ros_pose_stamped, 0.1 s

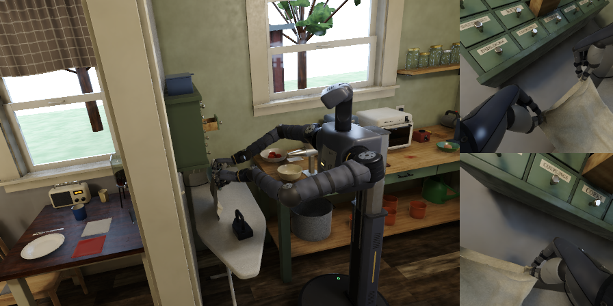R 627 -388 1072, 63 18 -75, 77 -26 58, 0, tips 15 40 125, 16 54 126, 7 45 63, -10 43 56, -22 42 51. L 627 -211 1089, 54 -32 -78, -67 40 -62, 0, tips 14 -39 124, 16 -54 126, 6 -44 67, -10 -42 60, -22 -41 54. Camera 763 1162 1794, -14 -92 -36, -98 19 -10
right_pose: {position: {x: 0.6270, y: -0.3877, z: 1.0725}, orientation: {x: 0.724, y: 0.594, z: 0.322, w: 0.139}}
right_gripper: {position: 0.0000}
right_thumb: {thumb_x: 0.0147, thumb_y: 0.0401, thumb_z: 0.1251}
right_index: {index_x: 0.0162, index_y: 0.0538, index_z: 0.1262}
right_middle: {middle_x: 0.0066, middle_y: 0.0451, middle_z: 0.0627}
right_ring: {ring_x: -0.0101, ring_y: 0.0433, ring_z: 0.0558}
right_little: {little_x: -0.0219, little_y: 0.0420, little_z: 0.0510}
left_pose: {position: {x: 0.6270, y: -0.2113, z: 1.0895}, orientation: {x: -0.467, y: 0.820, z: -0.287, w: 0.165}}
left_gripper: {position: 0.0000}
left_thumb: {thumb_x: 0.0142, thumb_y: -0.0392, thumb_z: 0.1244}
left_index: {index_x: 0.0163, index_y: -0.0538, index_z: 0.1258}
left_middle: {middle_x: 0.0062, middle_y: -0.0445, middle_z: 0.0672}
left_ring: {ring_x: -0.0096, ring_y: -0.0417, ring_z: 0.0598}
left_little: {little_x: -0.0216, little_y: -0.0406, little_z: 0.0542}

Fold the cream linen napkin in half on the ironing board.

right_pose: {position: {x: 0.6098, y: -0.3863, z: 1.0550}, orientation: {x: 0.726, y: 0.608, z: 0.300, w: 0.117}}
right_thumb: {thumb_x: 0.0160, thumb_y: 0.0536, thumb_z: 0.1206}
right_index: {index_x: 0.0183, index_y: 0.0389, index_z: 0.1208}
right_middle: {middle_x: 0.0066, middle_y: 0.0443, middle_z: 0.0633}
right_ring: {ring_x: -0.0102, ring_y: 0.0435, ring_z: 0.0556}
right_little: {little_x: -0.0213, little_y: 0.0411, little_z: 0.0515}
left_pose: {position: {x: 0.6099, y: -0.2099, z: 1.0703}, orientation: {x: -0.464, y: 0.834, z: -0.260, w: 0.146}}
left_thumb: {thumb_x: 0.0154, thumb_y: -0.0452, thumb_z: 0.1226}
left_index: {index_x: 0.0167, index_y: -0.0488, index_z: 0.1244}
left_middle: {middle_x: 0.0062, middle_y: -0.0444, middle_z: 0.0673}
left_ring: {ring_x: -0.0103, ring_y: -0.0418, ring_z: 0.0592}
left_little: {little_x: -0.0214, little_y: -0.0406, little_z: 0.0542}
